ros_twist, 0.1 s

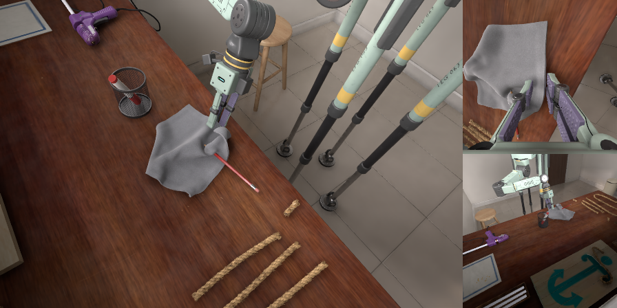R 465 348 776, 19 32 -93, -46 -80 -38, 24. Camera 409 791 1312, 0 -54 -84, -98 -16 10

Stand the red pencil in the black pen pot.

twist: {linear: {x: -0.004, y: -0.005, z: 0.035}, angular: {x: 0.00, y: 0.00, z: 0.00}}
gripper: {position: 0.025}
